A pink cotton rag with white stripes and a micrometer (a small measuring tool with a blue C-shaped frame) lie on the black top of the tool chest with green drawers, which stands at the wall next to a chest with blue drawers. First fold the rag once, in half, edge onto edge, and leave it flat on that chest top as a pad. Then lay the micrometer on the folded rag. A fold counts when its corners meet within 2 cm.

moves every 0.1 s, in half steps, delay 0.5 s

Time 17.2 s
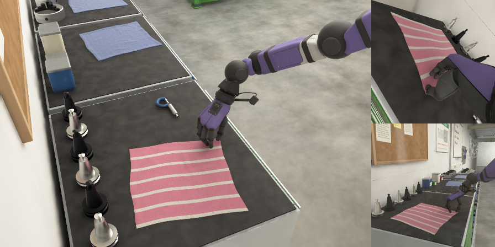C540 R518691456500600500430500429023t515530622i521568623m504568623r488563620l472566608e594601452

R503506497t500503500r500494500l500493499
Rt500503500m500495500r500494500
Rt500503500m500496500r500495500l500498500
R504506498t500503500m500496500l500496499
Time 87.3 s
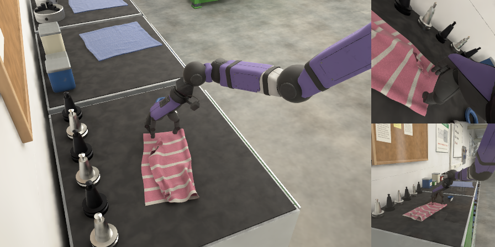C540 R476689464502600500401502483060t515510622i521585623m504585623r488585620l472587605e567621432

R500500500
Rm500501500
hold
hold
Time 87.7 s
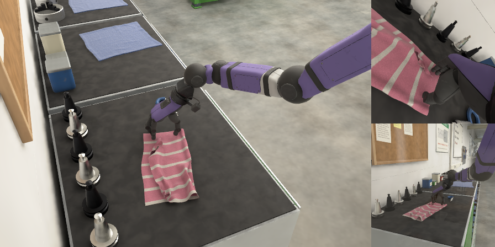C540 R477691464502600500401502483060t515510622i521585623m504585623r488585620l472587605e567622432

hold
hold
Rt500495500i500504499m500505500r500505500l500504499
Rt500487500i500512498m500516500r500514500l500510496
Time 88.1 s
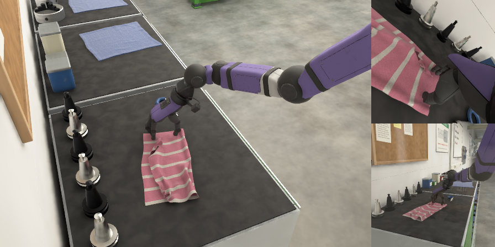C540 R477691464502600500401502483060t515510622i521585623m504585623r488585620l472587605e567622432

R501502498t500481500i500517496m500524499r500519499l501510496
R501504498m500523498l500508496
R500506500m500516497l499507497
Rr500502500
R500504500m500503500
Rm500498501
Rm500496502
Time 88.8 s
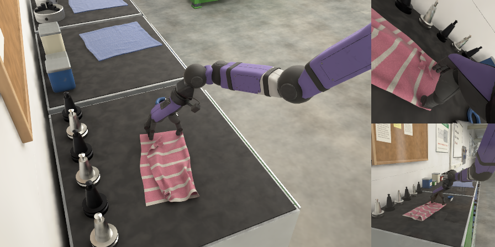C540 R477691464502600500401502483092t514495622i521599620m504604623r488601620l473596601e567622432

Rm500493502
Rm500492502
Rm500491502
Rm500491502
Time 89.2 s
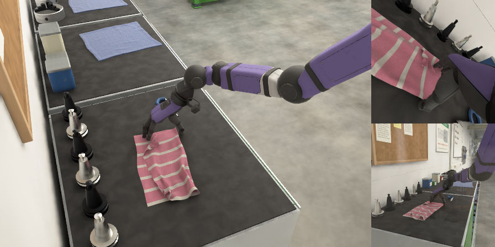C540 R477692464501600500401501483093t514490622i521603619m504615621r488605619l471602598e567622432

Rm500492502
Rm500492501
Rm500493501
R503498500t500508500i500493502m500490500r500492500l501495503
R503482500t500512500i500489503m500486500r500488500l501492504
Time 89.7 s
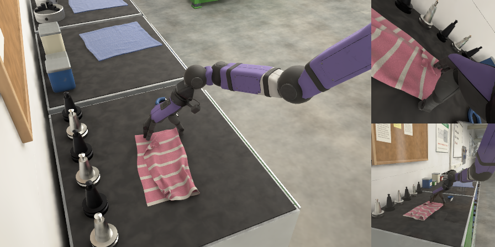C540 R477692464501600500401501483093t515490622i521603619m504609622r488605619l471602598e567622432

R501468498501504498500t500512500m500487500r500489500l501491504
R495460496500508500500t500511500i500492502m500487500r500489500l500491504
R492468488500514500500t500511500i500490501m500489500r500489500l500493503
R485478484500524500500t500510500m500495500r500490500l500494502
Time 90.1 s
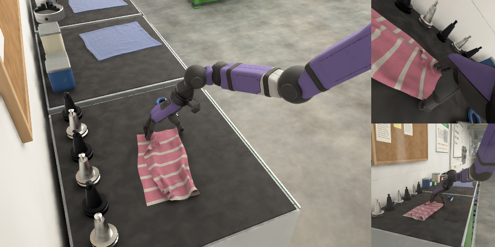C540 R477691464501600500401501483093t515492622i521602620m504603623r488603620l472601599e567622432

R480488477500530500500i500494500m500496500r500496500
R480494475500534500500r500495500l500494502
R480492477502534501500t502518497i500487500m500491499r500499500l500497501
R481492476502534501500t500499500i500498500m500499500l500499500
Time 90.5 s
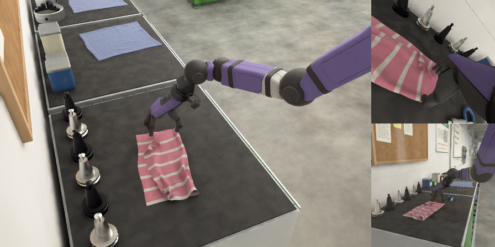C540 R476685463501600500401501488064t515507622i521589623m504585623r488587620l472589604e568624430

R481492479502534501500t500506499i500494500m500498500l501500500
R480492477502534501500t499492501i500505500m500504501l500499500
R484494481502526501500l500499500
R491496489500514500500m500502500
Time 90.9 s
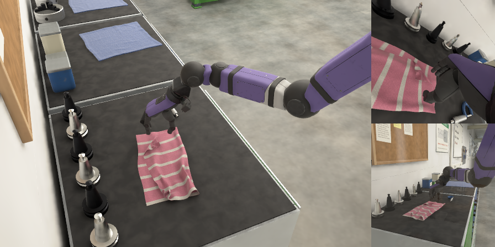C540 R472683459501600500401501511047t515517622i521580623m504580623r488581620l472583606e570628421

hold
Rl500501500
hold
R500502500
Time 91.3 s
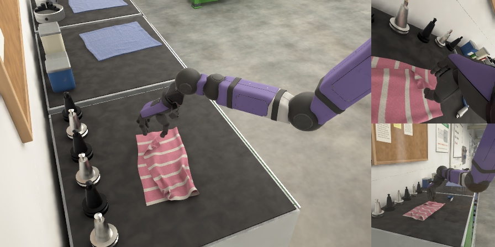C540 R469681454500600500405500532048t515516622i521579623m504581623r488582620l473582606e570631413

R504516501502502501500
R507534501502504501500
R507540501500504500500
R502534501500504500500
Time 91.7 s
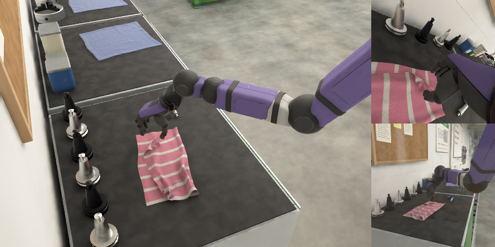C540 R468681454500600500406500534051t515514622i521581623m504581623r488582620l472583606e570631413

R500526500
R501524498
R502516501
hold
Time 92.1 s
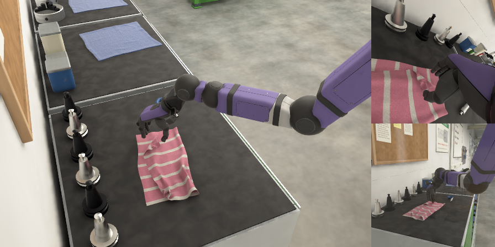C540 R469686454500600500407500536052t515514622i521581623m504581623r488582620l472583606e571631412

R500500500
hold
hold
Rt500505500i500496500m500495500r500495500l500496501
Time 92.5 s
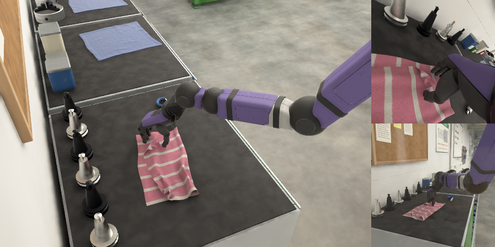C540 R469691455500600500407500537052t515514622i521581623m504581623r488582620l472583606e571631412

hold
Rm500495500r500495500l500496501
Ri500495500m500495500r500494500l500495501
Ri500494500m500495500r500494500l500495501
Rt500502500i500494500m500495500r500494500l500495501
Rt500504500i500494500m500495500r500494500l500495500
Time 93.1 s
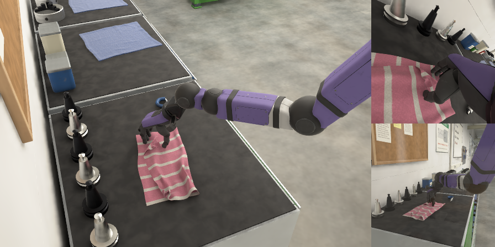C540 R469691455500600500407500537047t515516622i521579623m504578623r488579620l472581607e571631412

Rt500505500i500494500m500495500r500494500l500496500
Rt500505500i500494500m500495500r500494500l500496500
Rt500505500i500494499m500495500r500494500l500494500
Rt500506500i500494499m500495500r500494500l500494500
